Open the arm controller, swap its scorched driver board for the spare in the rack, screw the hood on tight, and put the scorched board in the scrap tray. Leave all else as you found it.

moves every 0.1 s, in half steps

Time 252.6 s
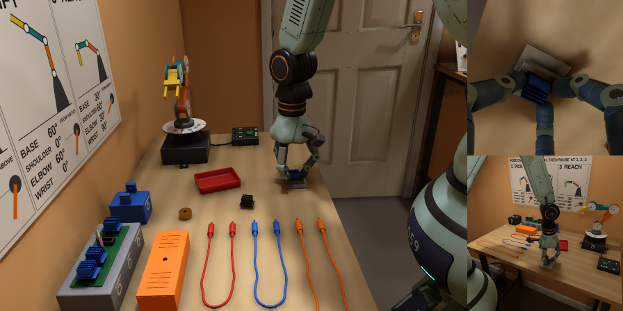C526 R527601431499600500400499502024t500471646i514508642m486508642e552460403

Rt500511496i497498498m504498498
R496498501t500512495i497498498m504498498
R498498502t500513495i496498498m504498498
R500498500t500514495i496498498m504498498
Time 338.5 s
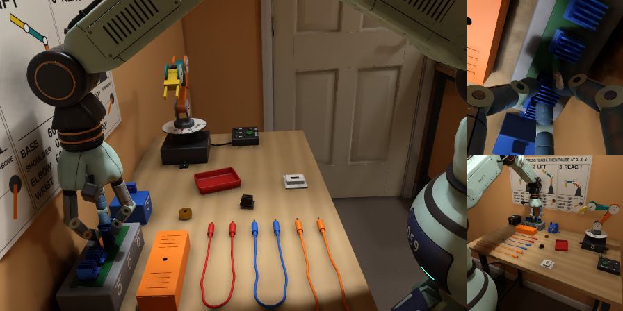C526 R442586366499600499401499514016t500485646i515509646m486507646e521485370

R500500500
hold
hold
Rm503499499
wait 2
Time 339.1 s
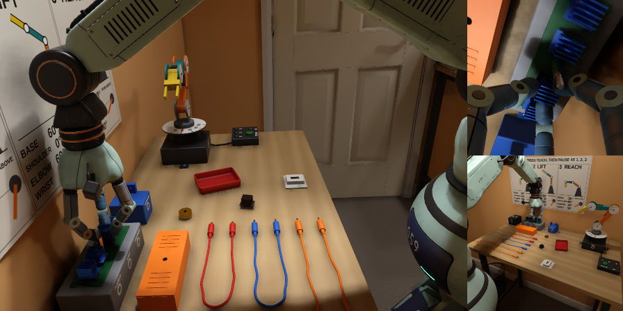C526 R442586366499600498401499513015t500485646i515509646m486507646e521485371

R502500500498498500500
R502500500496496499500
R502500500496496501500
R502502498496498501500i498496498
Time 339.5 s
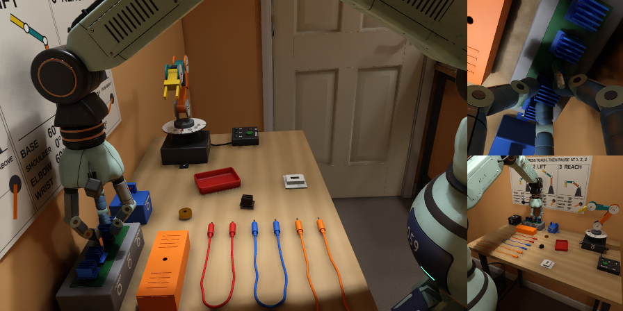C526 R442586366499600496401500511016t500485646i514509646m486507646e521485372

Rt500502499i497495498m504499498
R500502500498498500500t500503499m505499498
Ri496494497
hold
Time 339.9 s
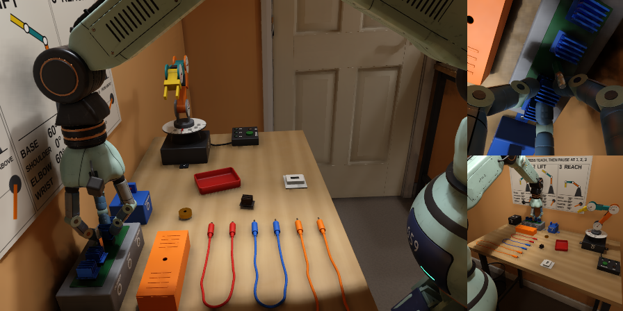C526 R442586366499600494401500510015t500485645i515509646m487507645e521485372

hold
hold
R500502498i496494497
hold
R500504498
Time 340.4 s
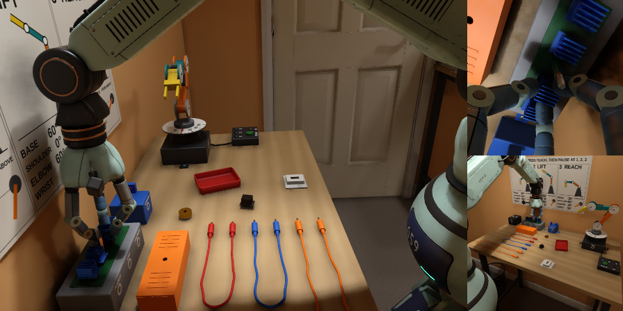C526 R442586366499600494401500510015t500485646i514509645m487507645e521485372

hold
hold
Ri496494498
hold
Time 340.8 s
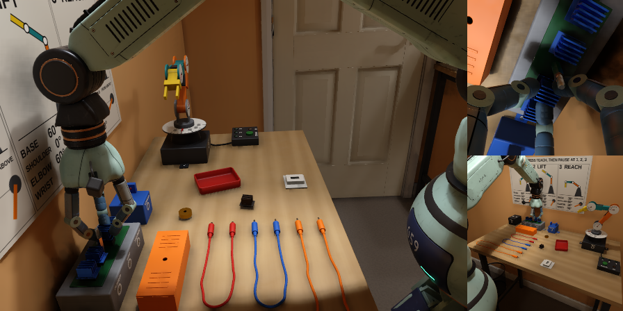C526 R442586366499600494401500510015t500485646i514509645m487507645e521485372

Ri497493498
hold
hold
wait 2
R500506498
